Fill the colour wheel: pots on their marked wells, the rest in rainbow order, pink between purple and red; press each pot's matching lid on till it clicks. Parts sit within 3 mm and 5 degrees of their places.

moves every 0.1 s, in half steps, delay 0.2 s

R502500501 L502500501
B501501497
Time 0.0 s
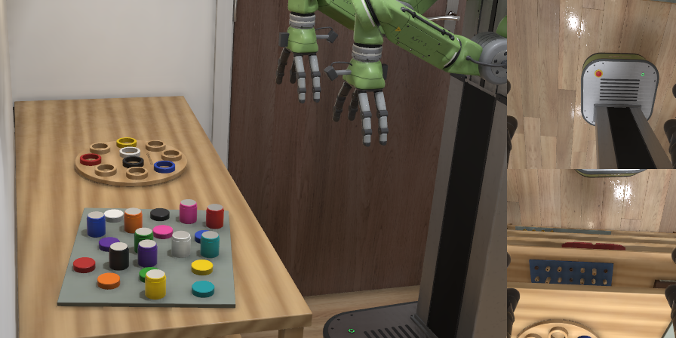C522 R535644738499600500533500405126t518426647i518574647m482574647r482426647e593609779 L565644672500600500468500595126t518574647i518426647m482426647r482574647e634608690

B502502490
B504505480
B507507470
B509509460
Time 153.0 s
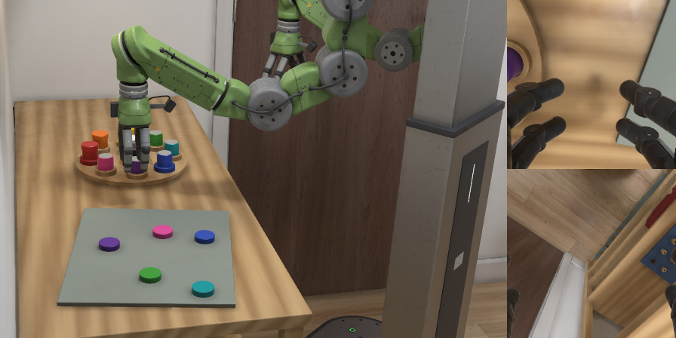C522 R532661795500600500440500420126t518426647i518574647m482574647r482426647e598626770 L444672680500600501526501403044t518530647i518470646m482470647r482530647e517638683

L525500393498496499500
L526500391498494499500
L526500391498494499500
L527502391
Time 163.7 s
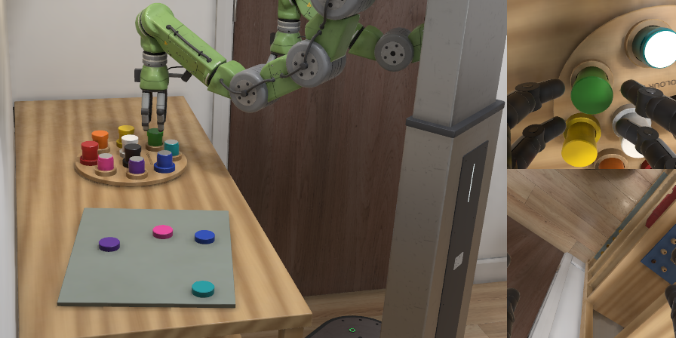C522 R532661795500600500440500420126t518426647i518574647m482574647r482426647e598626770 L448675750500600501502501400045t519531646i518470646m482470646r482530646e510638712

L510498413500494500500
L510498394498494499500
L512498387498494499500
L515500383498492499500
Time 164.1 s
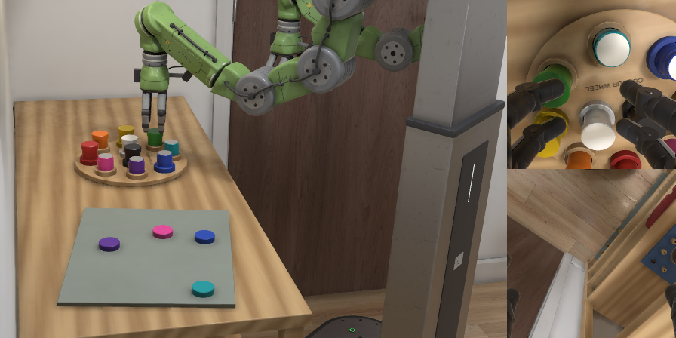C522 R532661795500600500440500420126t518426647i518574647m482574647r482426647e598626770 L449672737499600501505501400044t519530646i518471646m482470646r482530646e513638706

L517500386498492499500
L517498386499494497500
L518498388499494497500
L517498390498492499500
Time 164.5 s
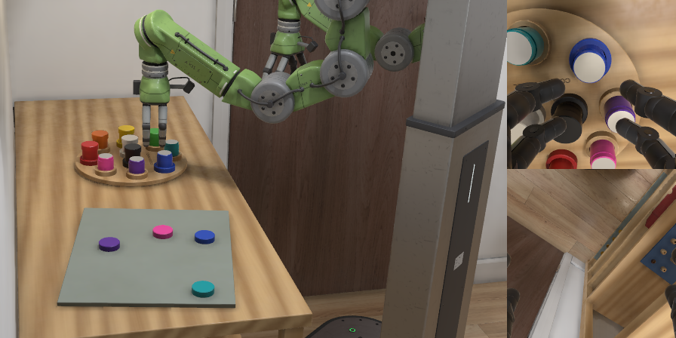C522 R532661795500600500440500420126t518426647i518574647m482574647r482426647e598626770 L452671713499600501511501401044t519530646i518471646m482470646r482530646e521637695

L520500389498492499500
L520500387498494499500
L522500388498494499500
L524502388498492499500
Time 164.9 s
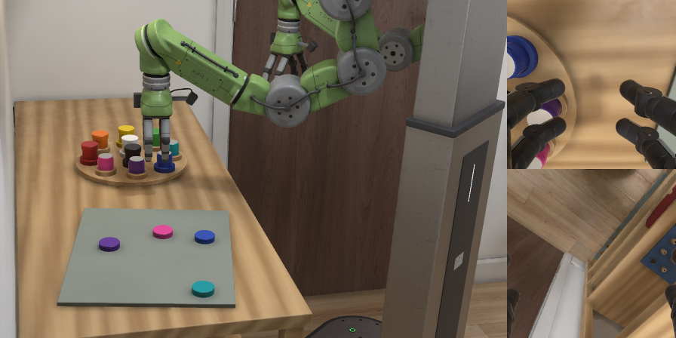C522 R532661795500600500440500420126t518426647i518574647m482574647r482426647e598626770 L455671690500600501516501401044t519530646i518471646m482470646r482530646e527637688

L526504389498492499500
L528500389498494499500
L530500390498494499500
L534502391498492499500
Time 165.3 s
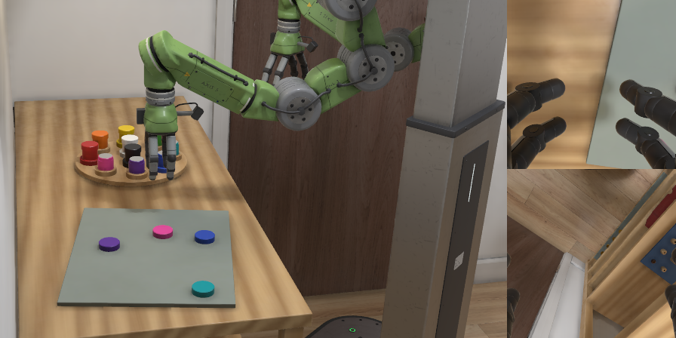C522 R532661795500600500440500420126t518426647i518574647m482574647r482426647e598626770 L460672666500600501521501402044t519530646i518471646m482470646r482530646e531636682

L535502387497492501500
L536498385497494501500
L536496385498494499500
L536496390498492499500
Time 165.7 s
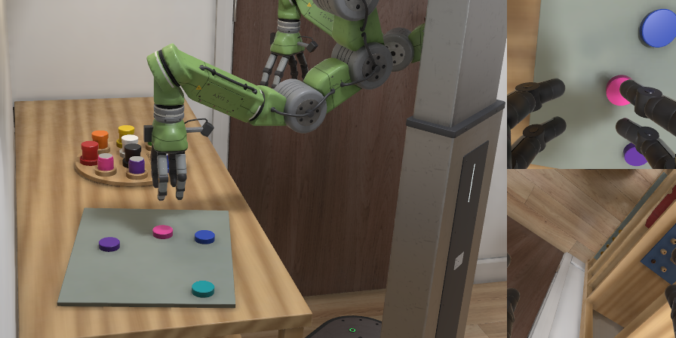C522 R532661795500600500440500420126t518426647i518574647m482574647r482426647e598626770 L467672643499600501526501403044t519530646i518471646m482470646r482530646e532636677

L536496392498492499500
L536498392498494499500
L538500392498494499500
L539502393497492501500
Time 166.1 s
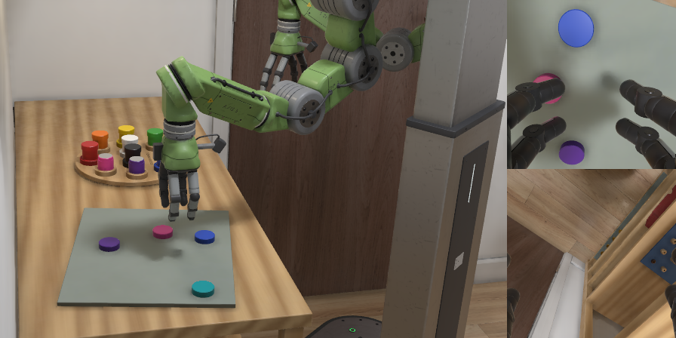C522 R532661795500600500440500420126t518426647i518574647m482574647r482426647e598626770 L474672619500600501530501405044t519530646i518471646m482470646r482530646e530634668

L542500392497492501500
L543502390498494499500
L540514399498494499500
L534534418496492501500
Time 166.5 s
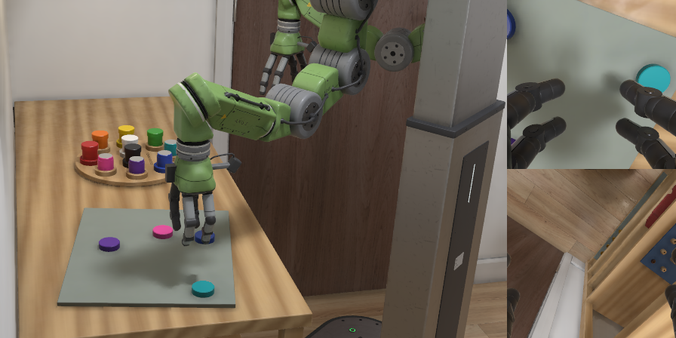C522 R532661795500600500440500420126t518426647i518574647m482574647r482426647e598626770 L482672597500600502535502406044t519530646i518471646m482470646r482530646e528632656

L523542444496494501500
L511536470i500500501
L503520490497498501500
L500508500
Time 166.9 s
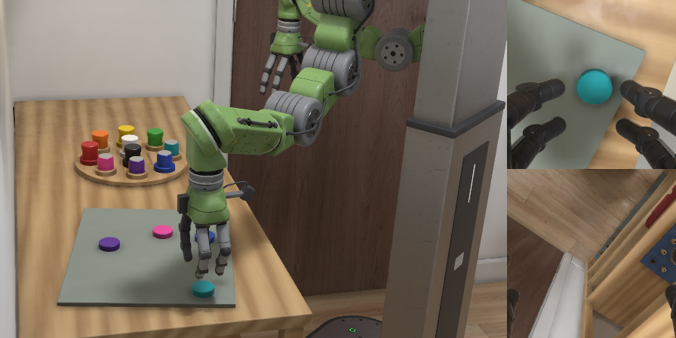C522 R532661795500600500440500420126t518426647i518574647m482574647r482426647e598626770 L488679581500600501539501408044t519530646i518471646m482470646r482530646e527632646

hold
hold
hold
Le501456503
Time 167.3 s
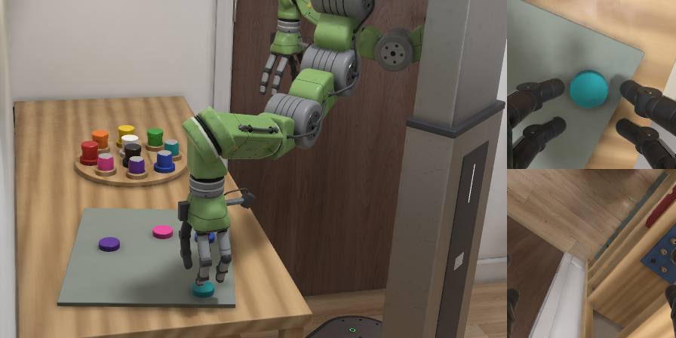C522 R532661795500600500440500420126t518426647i518574647m482574647r482426647e598626770 L488681580500600500540500408044t519530646i518470647m482470646r482530646e528633646

hold
L501500503
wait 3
L501514504
L500532506t500498501i500502500m500502501r500498501
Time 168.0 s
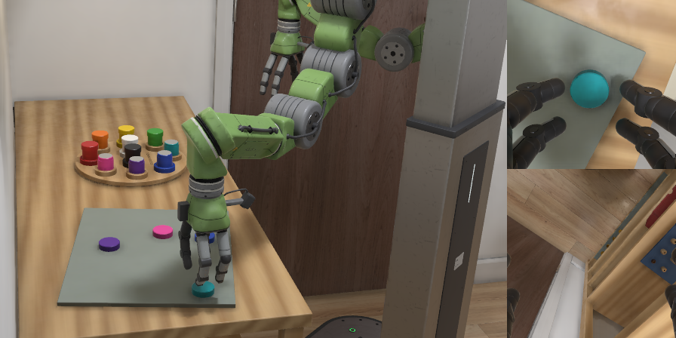C522 R532661795500600500440500420126t518426647i518574647m482574647r482426647e598626770 L488682581500600500540500408044t519530646i518470647m482470646r482530646e528633646

L500538506t500497500i500505499m500504500r500496500
L499532502t500491498i500514496m500512497r500488497
L503522499t500496500i500504500m500504500r500496500
L503512499t500493501i500506501m500506501r500494501
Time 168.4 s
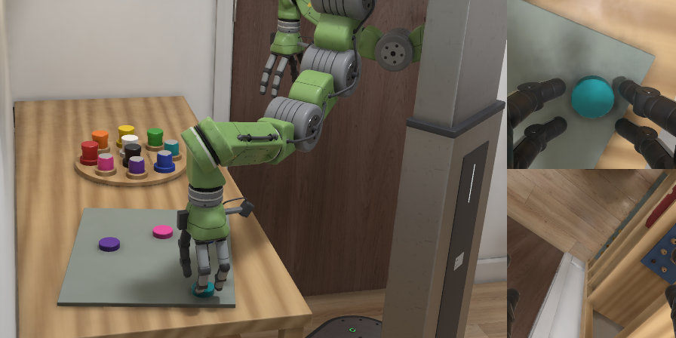C522 R532661795500600500440500420126t518426647i518574647m482574647r482426647e598626770 L487687581500600500540500408041t519529647i518472647m482472647r482528647e528636647

L503504499t500491501i500506502m500508502r500492502
Lt500493498i500511497m500510497r500490497
Lt500484493i500524490m500523490r500477490
Lt500478488i500534481m500533482r500468482
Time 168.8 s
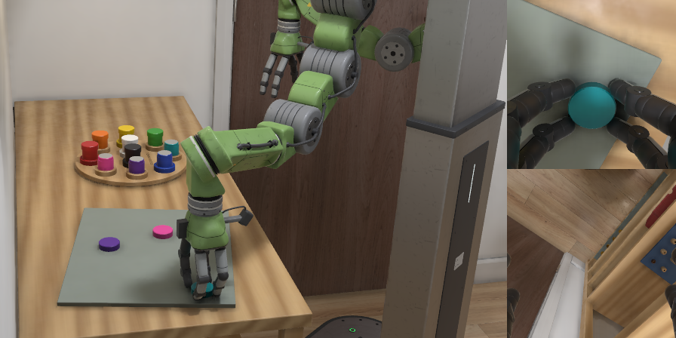C522 R532661795500600500440500420126t518426647i518574647m482574647r482426647e598626770 L487690581500600500540500408024t519520647i518480647m482479647r482521647e528637647

L501496503t500479490i500531484m500530485r500469484
L500478506500502500500r500470485
L496454513
L488432538500504500500
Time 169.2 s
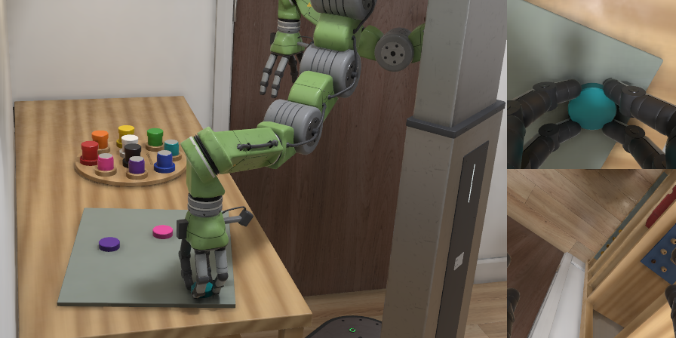C522 R532661795500600500440500420126t518426647i518574647m482574647r482426647e598626770 L487690581500600500540500408017t519516645i518484645m482484645r482517645e528637647

L482424566500508500500
L471438587500510500500
L462462597503510499500
L460486603503508499500
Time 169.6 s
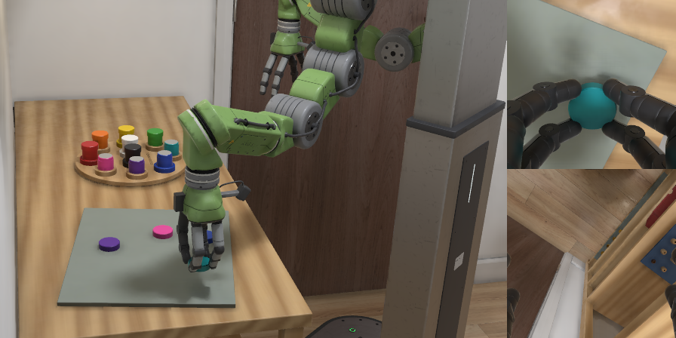C522 R532661795500600501440500420126t518426647i518574647m482574647r482426647e598626770 L485678589499600499536500407016t520516645i518484645m482484645r482517645e528634651

L462498603503508499500
L462502603503510499500
L461498599502510501500
L460498601502510501500
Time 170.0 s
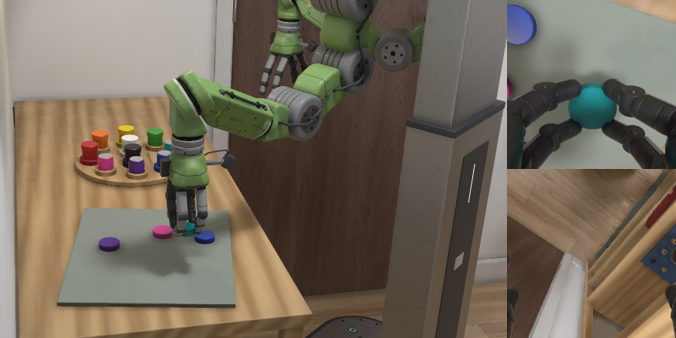C522 R532661795500600500440500420126t518426647i518574647m482574647r482426647e598626770 L477674609500600499530499405016t520516645i518484645m482484645r482517645e529635663

L462498601502510501500
L467500601502510501500t498482492i501530484m501528486
L471500602502508501500
L471500602502508501500
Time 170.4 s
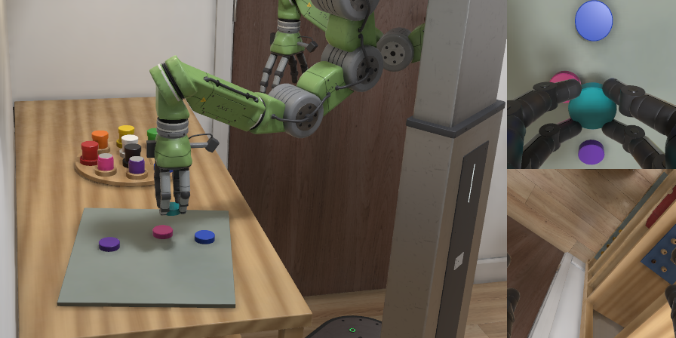C522 R532661795500600500440500420126t518426647i518574647m482574647r482426647e598626770 L468674630500600499523499403016t520516645i518484645m482484645r482517645e529636671

L472500602502510501500
L474500603502510501500
L476500604502510501500
L481498607502510501500
